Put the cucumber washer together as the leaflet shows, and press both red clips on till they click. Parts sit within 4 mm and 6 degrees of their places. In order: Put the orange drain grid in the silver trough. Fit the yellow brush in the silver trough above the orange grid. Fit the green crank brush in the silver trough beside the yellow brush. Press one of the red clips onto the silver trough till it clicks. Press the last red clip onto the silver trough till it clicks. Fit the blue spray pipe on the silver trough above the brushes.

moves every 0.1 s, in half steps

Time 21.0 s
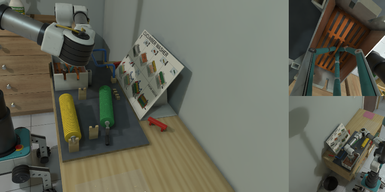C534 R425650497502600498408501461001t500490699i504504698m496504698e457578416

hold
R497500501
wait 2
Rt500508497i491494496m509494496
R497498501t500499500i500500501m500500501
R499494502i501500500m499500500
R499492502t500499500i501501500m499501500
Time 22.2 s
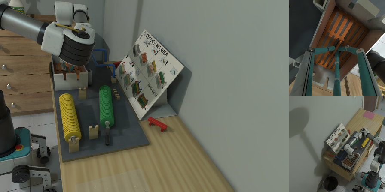C534 R425648498502600499408501461012t500485699i509507698m491507698e457577417

R496420503t500491501
R499412493t500500501i504501501m497501501
R507422463499500497500t500498500i504502500m495502500
R512444428500500496500t500491500i508505500m491505500
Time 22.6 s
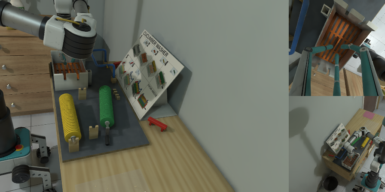C534 R425634496502600499408502461032t500477700i520511700m481511699e458570416

R519462396503500493500t500485500i513508500m486508500
R524474376503500493500t500483500i515509500m485509500e477470354
R528480367504500491500t500483500i516509500m485509500e461470335
R531484366504502491500t500486500i513507500m488507500e445466327
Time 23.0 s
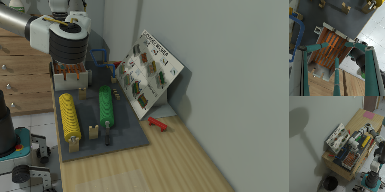C534 R430629477507600501408507461073t500457700i537522700m463521699e456565393

R531488366504500491500
R531490366502500492500
R532492369502500492500
R532496369502500492500
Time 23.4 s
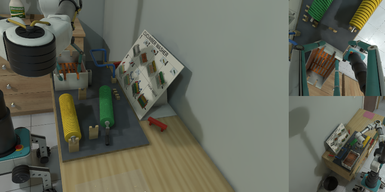C534 R437627454512599504409512461089t500449700i544526700m456525699e442560364

R532500369503500490500
R529506365504500491500
R527506364504500491500
R527508364504500491500
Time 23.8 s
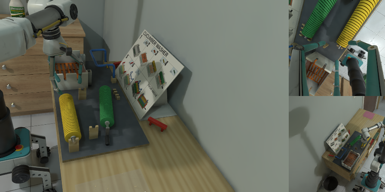C534 R443628431517598507409518462089t500449700i544526700m456525699e416553339

R526508371503500490500
R524508381503502490500e338450440
R521506401502502492500
R517504424503500495500
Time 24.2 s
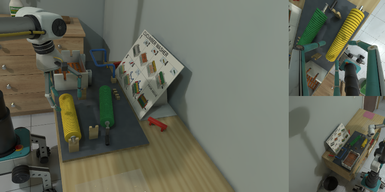C534 R448630410522597509410523463089t500449700i544526700m456525699e390544327

R511502454502500496500
hold
hold
R499498502
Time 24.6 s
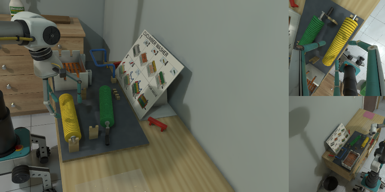C534 R449630404523597509411525463089t500449700i544526700m456525699e383542326

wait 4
R498498504
hold
hold
hold
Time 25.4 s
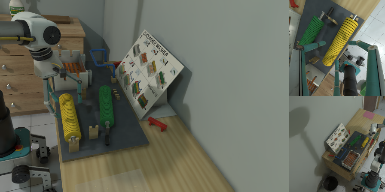C534 R450631404523597509411525463089t500449700i544526700m456525699e383542326

R494512499
R488526497
R490538497
R494540499
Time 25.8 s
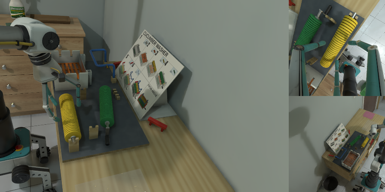C534 R449635404523597509411525463089t500449700i544526700m456525699e383541326

R501540503
R505538504
R505534504
R505530504
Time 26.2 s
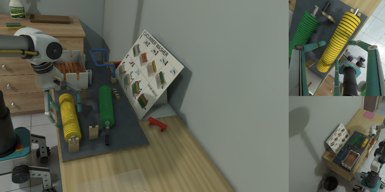C534 R450642404523597509411525463089t500449700i544526700m456525699e386542326

R503520504
hold
hold
R499498502t500503500i498499500m502499500
Rt500508500i493496500m507496500
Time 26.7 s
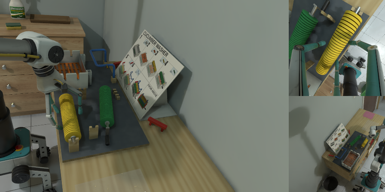C534 R450644404523597509411525463089t500449700i544526700m456525699e388543327

Rt500512500i490494500m510494500
Rt500512500i490494500m510494500
Rt500512500i490494500m510494500
Rt500500499i490493500m510493500
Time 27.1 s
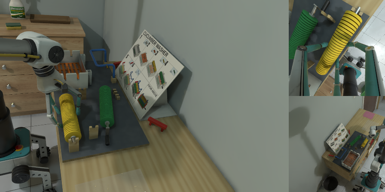C534 R450644404523597509411525463068t500459700i534521700m466521700e388543327

Rt500499499i490493500m510493500
Ri490492499m510492499
Rt500507499i498496498m502496498
Rt500514498i493493497m506493497
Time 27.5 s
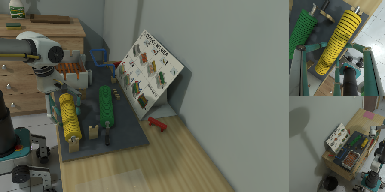C534 R450644404523597509411525463061t500456699i528519700m472519700e388543327

Rt500519497i487489496m513489496
Ri487488496m514488496
Ri488487496m513487496
Ri490486496m509486496
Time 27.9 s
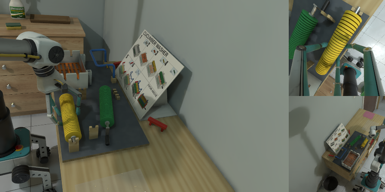C534 R450644404523597509411525463057t500459699i526519699m475519699e388543327

Rt500516498i491486497m508486497
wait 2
R499472502i492485497m507485497
R497448505i488489496m512489496
R493424519
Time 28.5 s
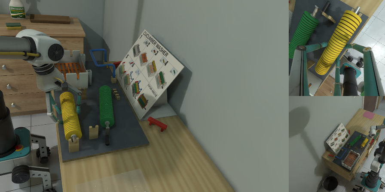C534 R450641404523597509411525463057t500458699i525518699m475518699e387542327

R485414540e500508500
R481414567
R480422592t500517497i492489497m508488497
R477442613
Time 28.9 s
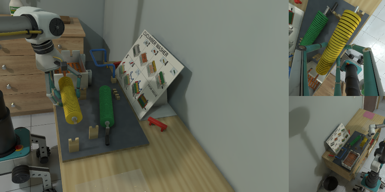C534 R448627413523597510411525463053t500458699i522518698m478519698e392545328

R474462625i493489497m507487497
R471478630
R469490634
R468496636
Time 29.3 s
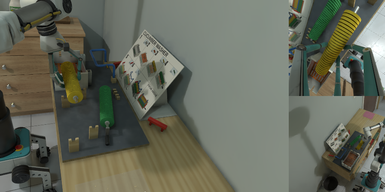C534 R444623432523597509411525463053t500458699i522518698m478519698e419552340

R468500636e644540629
R467500633i494488498m506486497e629532642
R468502631
R467502628
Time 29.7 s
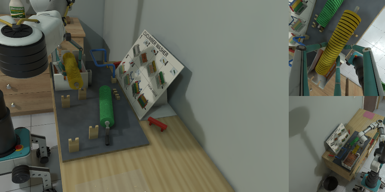C534 R439623457523597509410525463053t500458699i522518698m477518698e444559366

R467504628
R469506629
R469508629e547520656
R471508626i495487497m506486497e533516649
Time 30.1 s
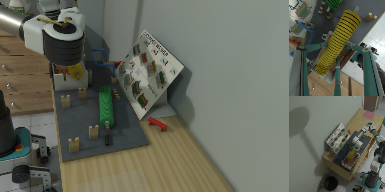C534 R434625480523597509410525463053t500458699i521518698m477518698e456564395

R472506619e522510635
R478504598
R482502574
R488500543501500498500i496487498
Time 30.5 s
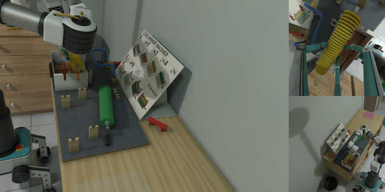C534 R431627496523597509410524463053t500457699i521518698m477518698e459566416

hold
hold
Ri497487498m505486498
hold
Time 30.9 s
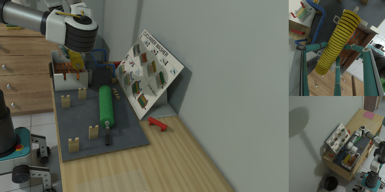C534 R430627500523597509411525463053t500457699i522517698m477518698e459566419

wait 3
R496496500
hold
Ri497488498m504485497
hold
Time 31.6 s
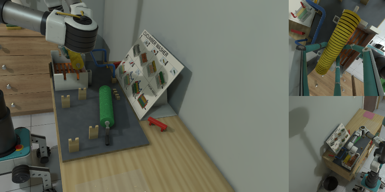C534 R430627500523597509411525463053t500457699i522517698m477517698e459566419

hold
R496510500498502499500
R496522500
R496534500497502501500
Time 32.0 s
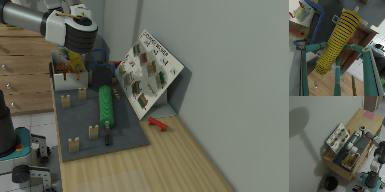C534 R429629500524597508410525463053t500457699i522517698m477517698e459567419

R496536500i498487498m503485497
R496538500
R496540503
R497544501
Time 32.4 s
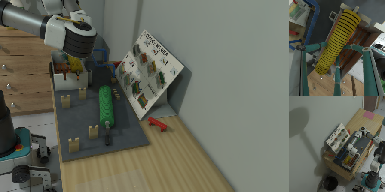C534 R429637500523597507410524464053t500456699i522516698m477517698e458571419

R497544501
R497538501
R497530501
R497518501
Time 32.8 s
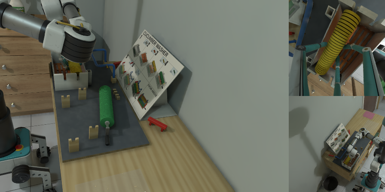C534 R429643500523597507410524463053t500456699i522516698m477517698e457575418

R497508501501500498500i499487498m503486498
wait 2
R497496501
hold
R497498501t500509499i499494499m502493499
Rt500499500i499500500m501500500
Ri501500500m499500500
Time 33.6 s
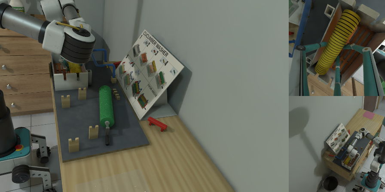C534 R429644500523597508410525464056t500454699i522517698m477518698e457576418

Rt500499500i502501500m498501500
Rt500499500i503501500m497501500
Rt500498500i503501500m497501500
Rt500491500i514505501m486505501
Rt500492500i516506501m484505501
Rt500495500
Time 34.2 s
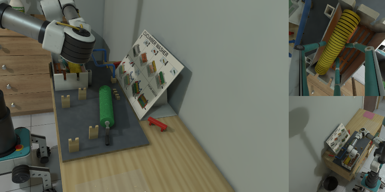C534 R429644499523597508410525464075t500451699i535522699m464522699e457576418

Rt500495500i506502500
Rt500494500
hold
Rt500493500
Rt500492500
R496484500
